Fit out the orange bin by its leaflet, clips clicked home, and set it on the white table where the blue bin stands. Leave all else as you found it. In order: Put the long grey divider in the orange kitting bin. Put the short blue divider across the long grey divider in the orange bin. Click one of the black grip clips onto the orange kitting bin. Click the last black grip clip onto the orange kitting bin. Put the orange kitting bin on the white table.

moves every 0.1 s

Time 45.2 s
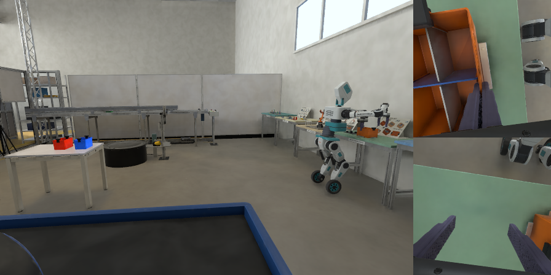C511 R999606931500600501492499600100e999560884 L999633999500600499400500492002e999563999

L500479499
L501469499
L501465500
L501468500
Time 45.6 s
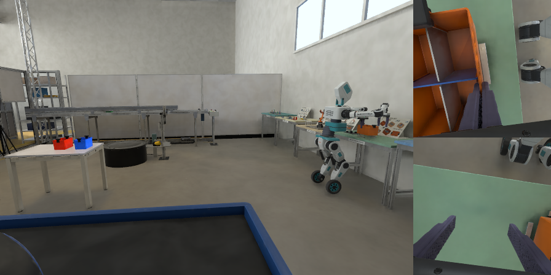C511 R999606931500600501492499600100e999560884 L999621999499600500400499492002e999557999

L500477500
L500488500
hold
hold
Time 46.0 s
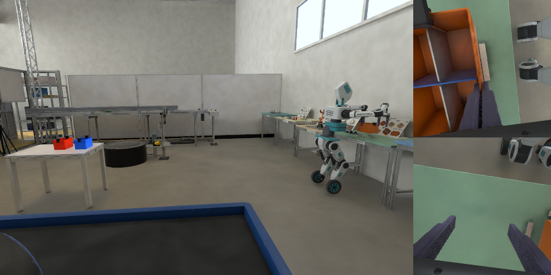C511 R999606931500600501492499600100e999560884 L999615999499600500400499492002e999554999

hold
B499500501
L500498500499500498500 B497500506
B494500512
B491500519
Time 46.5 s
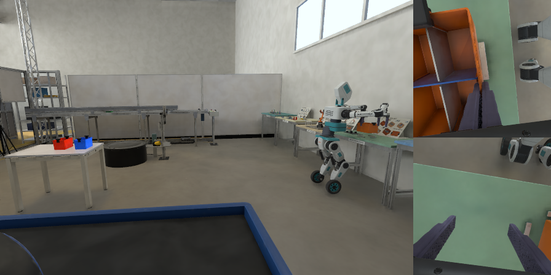C511 R999606933500600501490499600100e999560885 L999615999500600499400500490002e999554999

B488500525
B485499531
B481499537
R500499501 L500499500 B478499543
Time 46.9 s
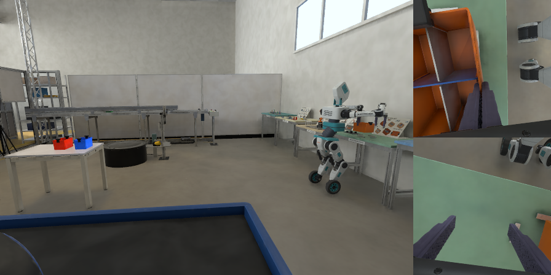C511 R999606943500600501481499598100e999560891 L999615999500600499402500481002e999554999

B476499548
L500499501 B474499553
B472499558
R499500500500500499500 B470498562
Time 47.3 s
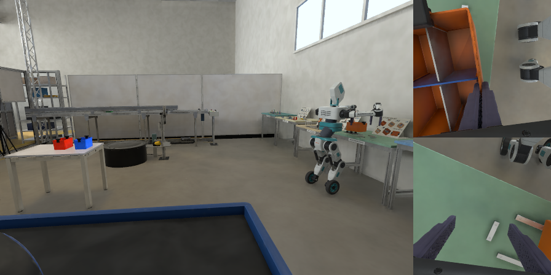C511 R999606962499600501466499594100e999560902 L999615999500600499406500465002e991554999

B467498566
R500500500 B465498570
B464498574
L500498500 B463497576
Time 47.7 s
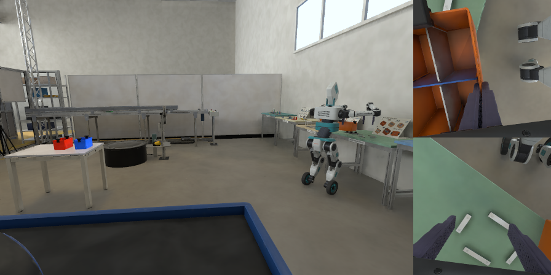C511 R999606985500600500446500584100e999560917 L999615999500600499416500446002e955554999

L500498500 B462497578
B460497581
B459497582
B459497583
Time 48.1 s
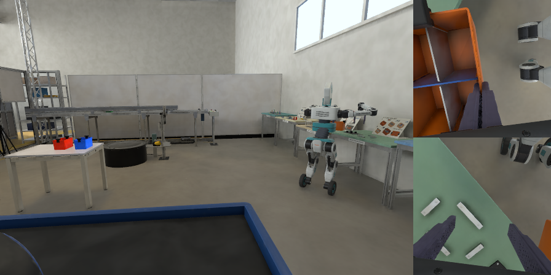C511 R999606999500600500427500569100e999560936 L979615999501600499432500427002e914554999

B459497583
B459497583
B460497583
B460496582
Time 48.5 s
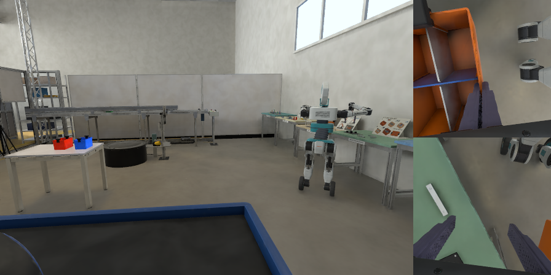C511 R999606999500600500414500550100e999560955 L950615999501600499450500414002e874554999

B461497580
B462497578
B463497576
B464498573
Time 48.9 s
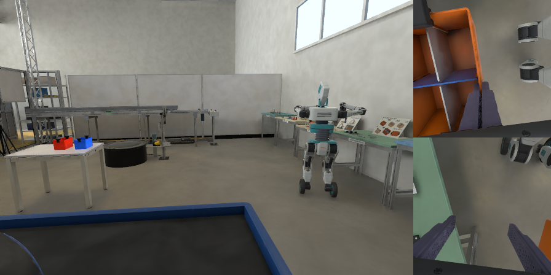C511 R994606999500600500403500525100e999560973 L915615999501600500475500403002e840554999

B466498569
B468498565
B470498562
B472499557
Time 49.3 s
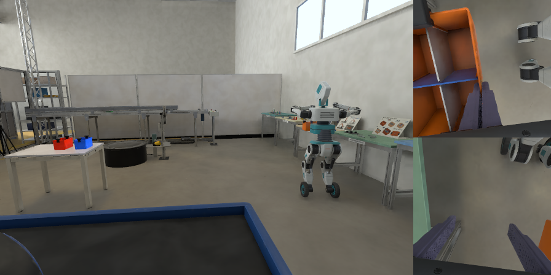C511 R972606999500600500400500505100e999560986 L891615999501600500495500400002e817554999

B474499552
B477499547
R501500500 B480499541
R501500500 L501499501 B483499535
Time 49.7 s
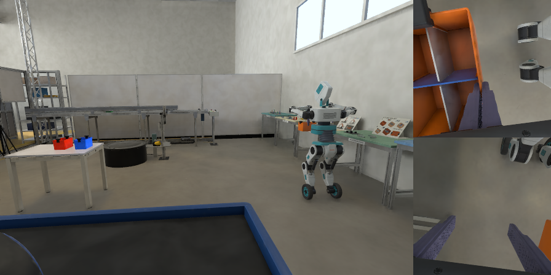C511 R956606999500600500400500490100e999560994 L875615999501600500510500400002e804554999

B486500529
B488500524
L501499500 B491500518
R501500499 B495500511
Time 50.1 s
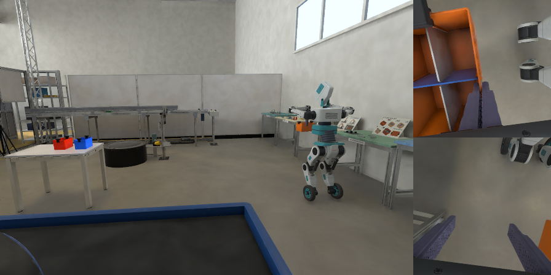C511 R947606999500600500402500483100e999560998 L868615999501600500518500402002e799554999

hold
B502500502
B506500504
B511500508
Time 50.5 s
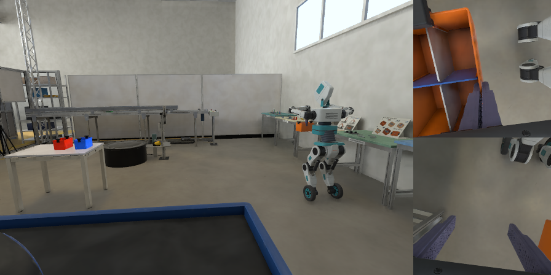C511 R946606999499600501402500481100e999560999 L866615999501600500519500402002e798554999

B516500511
B520500514
B524501517
B529501520
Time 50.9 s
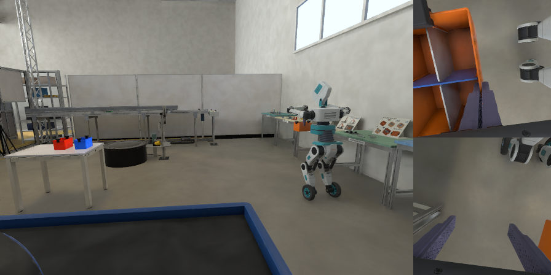C511 R939606999499600500403499477100e994560999 L860615999501600500523500403002e794554999

B534501523
B538500526
B542501529
B545501531
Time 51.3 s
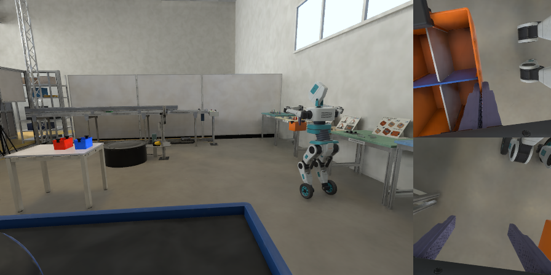C511 R926606999499600500405500470100e984560999 L848615999501600500530500405002e784554999

B549502534
B553502536
R499500501 B556502538
L499499501 B559502540
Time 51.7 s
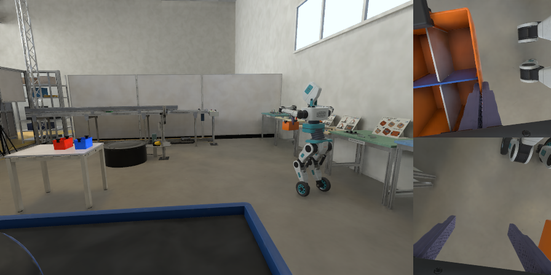C511 R903606999499600500409500459100e966560999 L829615999501600500541500409002e770554999

B561502542
B564503544
B566503546
B568503547
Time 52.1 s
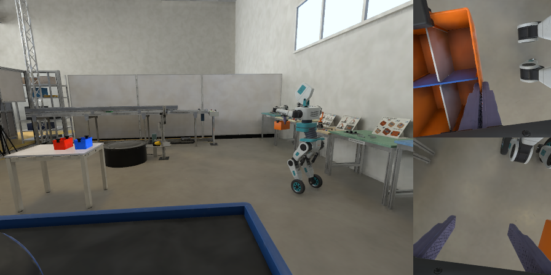C511 R872606999499600500415500447100e939560999 L803615999501600500553500415002e751554999

B570503548
B571503549
B572503550
B573503550
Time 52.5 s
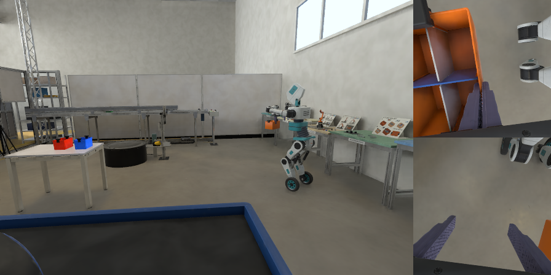C511 R834606999499600500424500435100e904560999 L772615999501600501565500424002e728554999

B574504551
B574504551
B574503551
B573503550
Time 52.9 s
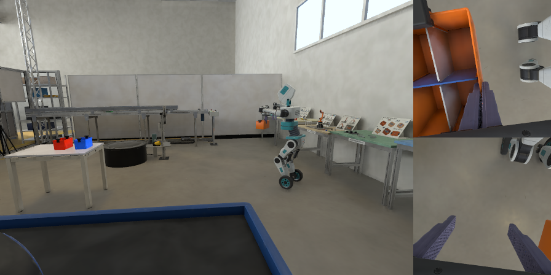C511 R789606999500600500435500424100e862560999 L737615999501600501576500435002e703554999

B572503549
B571503549
B570503549
B569503547
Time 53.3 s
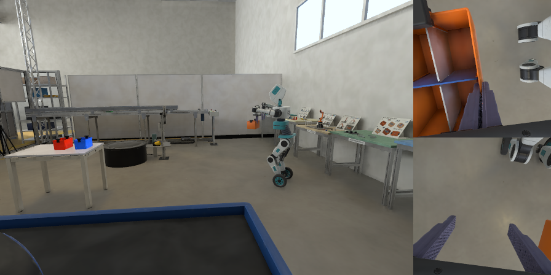C511 R744606999500600500447500415100e817560999 L702615999501600501585500447002e679554999

B567503545
B564503544
B562503543
B559502541
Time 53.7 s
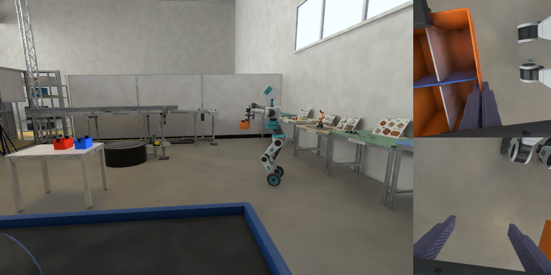C511 R702606999500600500460500409100e773560999 L669615999501600501591500460002e656554999

B556502539
B553502536
B550501534
B546501532
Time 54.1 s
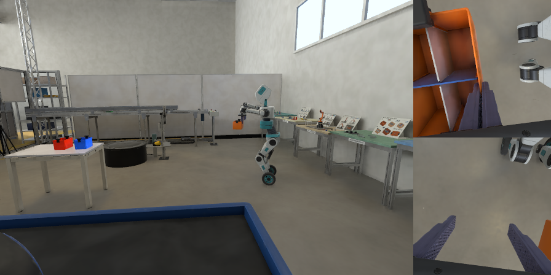C511 R666606999500600500470500405100e735560999 L642615999500600501595500470002e638554999

R501500500 B542501529
B538501526
B534501524
B530501521
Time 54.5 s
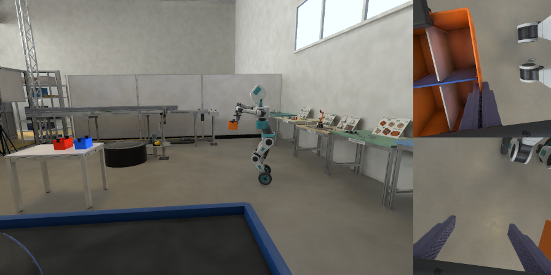C511 R641606999500600500478500402100e707560999 L623615999500600501598500478002e625554999

B526500517
R502499500 L501498501 B521500514
R502500501 B516500511
B512500508
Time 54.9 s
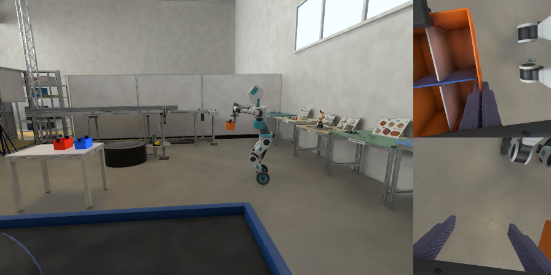C511 R627606999500600500483500401100e692560999 L613615999500600501599500483002e618554999

B507500505
B503500502
B502500500
B505500500
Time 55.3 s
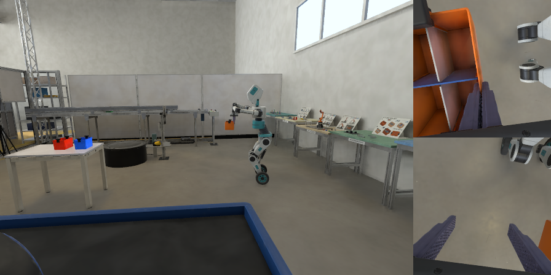C511 R624606999499600500484500401100e689560999 L611615999500600501599500484002e616554999

R499500500 B509500500
B512500500
B515500500
B519500500
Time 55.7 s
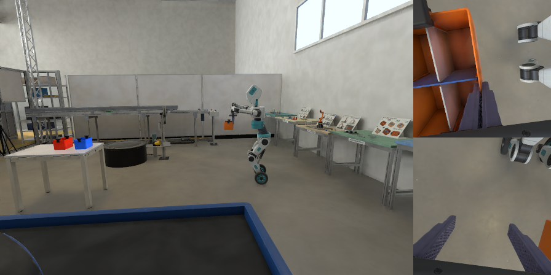C511 R620606999499600500484500401100e684560999 L607615999500600501599500484002e611554999

B522500500
B525500500
B528500500
B531500500
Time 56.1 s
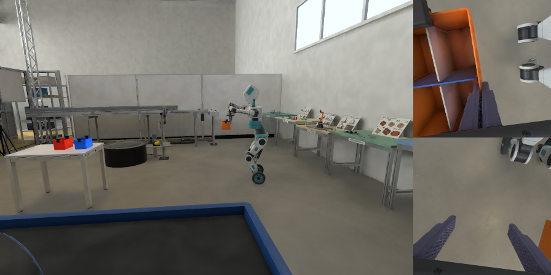C511 R610606999499600500484500401100e673560999 L597615999500600501599500484002e600554999

R500500500 B534500500
B537500500
B540500501
B543500501
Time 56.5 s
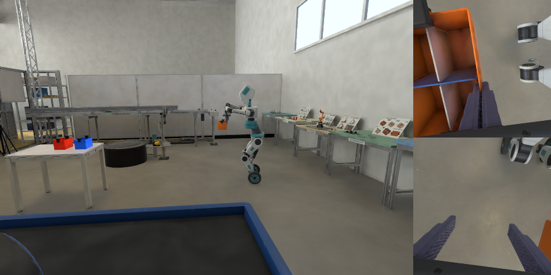C511 R592606999499600500484500401100e657560999 L579615999500600501599500484002e585554999

B546500500
B548500500
B550500500
B553500500
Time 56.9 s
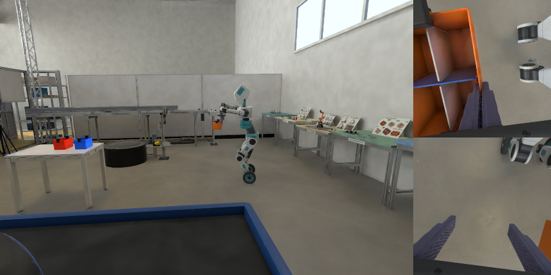C511 R574606999499600500484500401100e636560999 L561615999500600501599500484002e564554999

B556500500
B558500500
B559500500
B561500500
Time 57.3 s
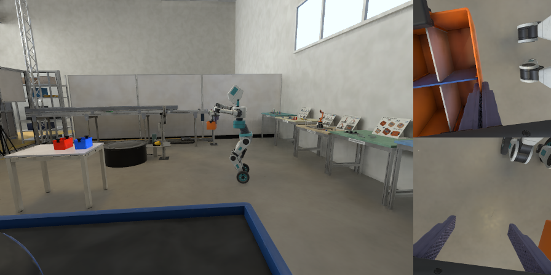C511 R546606999499600500484500401100e611560999 L533615999500600501599500484002e539554999

B564500500
B566500500
B567500500
B568500500
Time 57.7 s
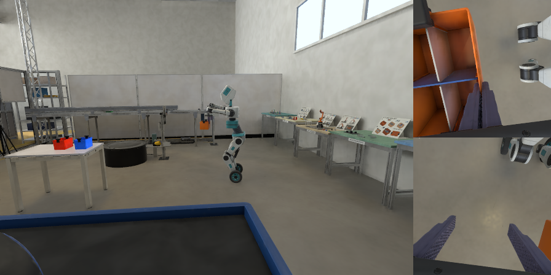C511 R518606999499600500484500401100e583560999 L505615999500600501599500484002e510554999

B569500500
B571500500
B572500500
B573500500
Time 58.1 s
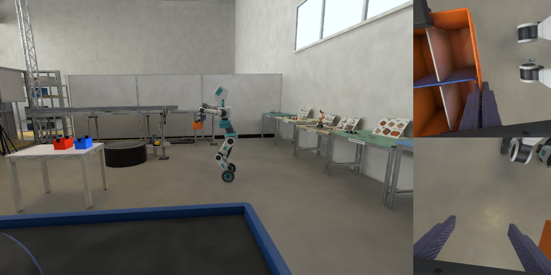C511 R487606999499600500484500401100e552560999 L474615999500600501599500484002e479554999

B574500500
B574500500
B575500501
B575500501
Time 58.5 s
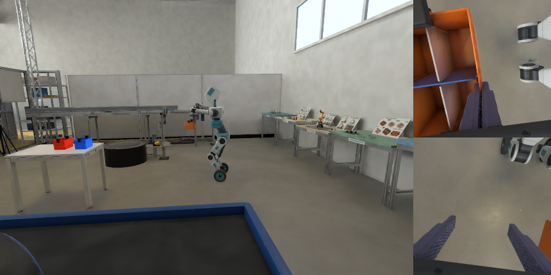C511 R459606999499600500484500401100e519560999 L446615999500600501599500484002e447554999

B575500500
B575500500
B575500500
B575500500
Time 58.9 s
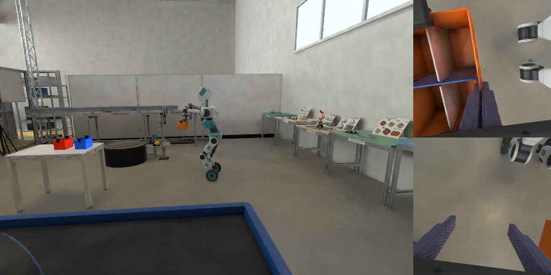C511 R422606999499600500484500401100e486560999 L409615999500600501599500484002e414554999

B575500500
B574500500
B573500500
B572500500
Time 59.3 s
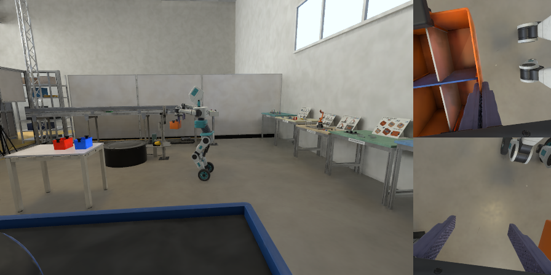C511 R393606999500600500484500401100e454560999 L380615999500600501599500484002e382554999

B572500500
B571500500
B569500500
B567500500
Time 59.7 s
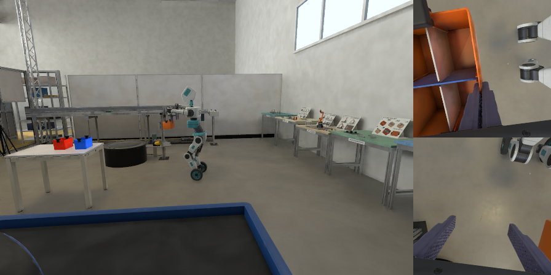C511 R358606999500600500484500401100e423560999 L345615999500600501599500484002e351554999

B565500500
B564500500
B563500500
B561500501
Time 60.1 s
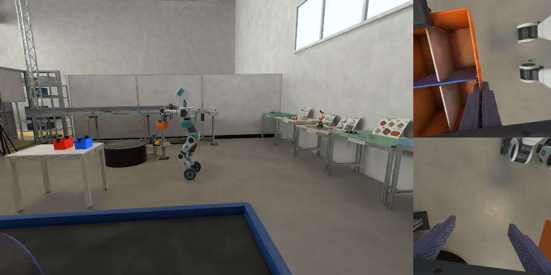C511 R330606999499600500484500401100e395560999 L317615999500600501599500484002e323554999

B558500501
B556500500
B554500500
B552500500
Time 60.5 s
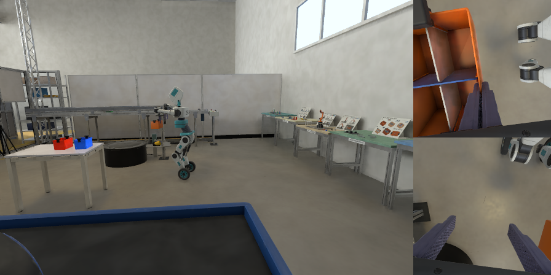C511 R305606999500600500484500401100e370560999 L293615999500600501599500484002e298554999

B549500500
B546500500
B543500500
B541500500
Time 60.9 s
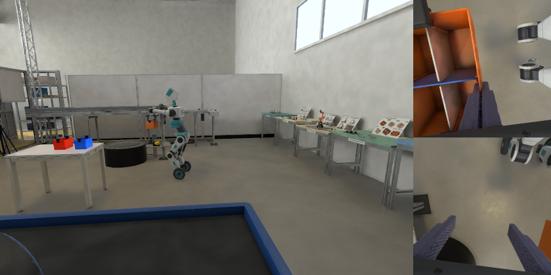C511 R285606999500600500484500401100e350560999 L272615999500600501599500484002e278554999

B538500500
B535500500
B532500500
B529500500
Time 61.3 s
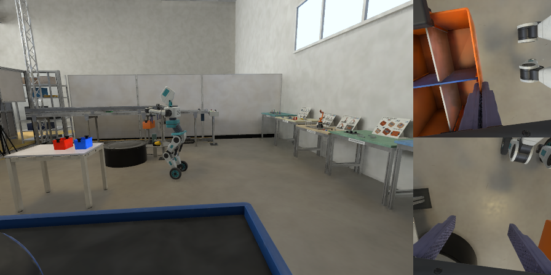C511 R269606999500600500484500401100e334560999 L257615999500600501599500484002e262554999

B526500500
B523500500
B520500500
B516500500
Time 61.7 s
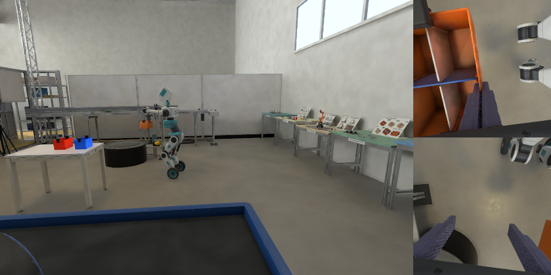C511 R259606999500600500484500401100e324560999 L246615999500600501599500484002e252554999

B513500500
B510500500
B506500500
B503500500
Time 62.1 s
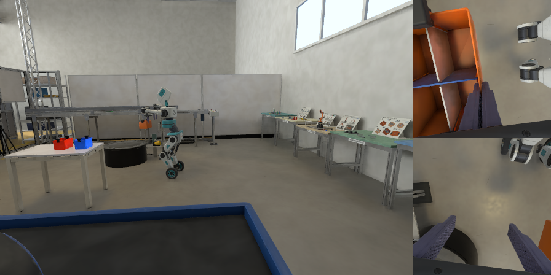C511 R255606999500600500484500401100e319560999 L242615999500600501599500484002e248554999

hold
hold
L500499500
B502500500
B507500501
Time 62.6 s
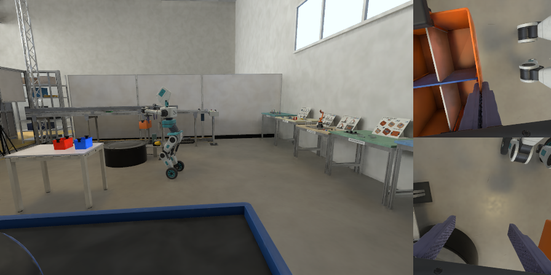C511 R255606999499600500484500401100e319560999 L242615999500600501599500484002e247554999

B514500503
B521500505
B527500506
B532500506
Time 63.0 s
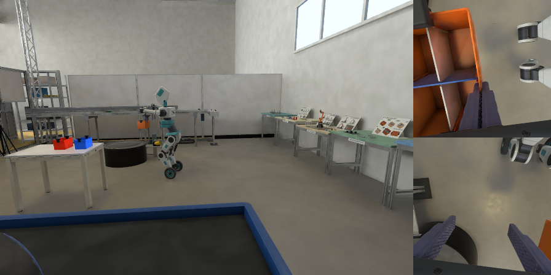C511 R245606999499600500485500401100e309560999 L233615999500600501599500485002e240554999

B537500507
B543501509
B548501510
B553500511
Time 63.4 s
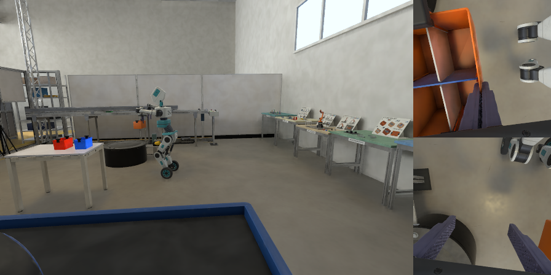C511 R224606999499600500488500401100e287560999 L214615999500600501599500488002e223554999

B557500512
B561501513
B564501513
B566501513
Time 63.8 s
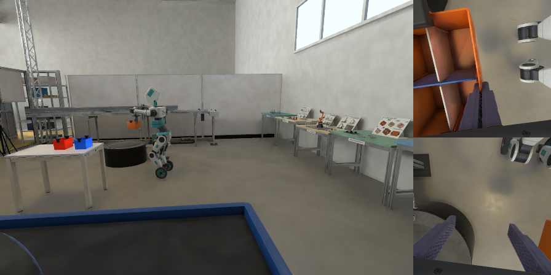C511 R194606999499600500492500400100e256560999 L187615999500600501600500492002e199554999

B568501514
B570501515
B571501515
B572501515
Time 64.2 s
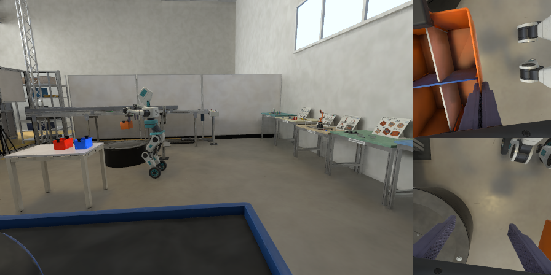C511 R159606999500600500496500400100e219560999 L156615999500600501600500496002e171554999

B572501515
B571501514
B569501514
B568501514
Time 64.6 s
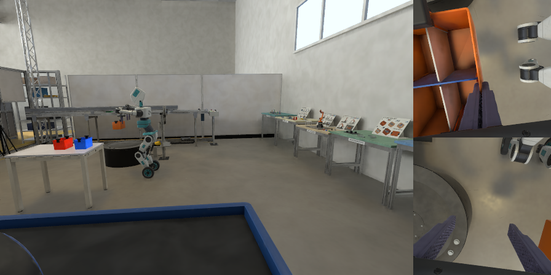C511 R123606999500600500501500400100e182560999 L124615999500600501600500501002e142554999

B566501514
B563500513
B559500512
B555501511
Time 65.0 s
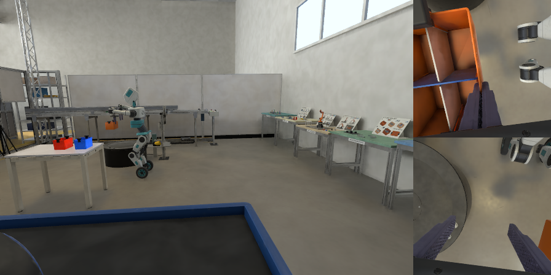C511 R095606999500600500504500400100e148560999 L099615999500600501600500504002e117554999

B551501510
B546500510
B541500509
B535500507
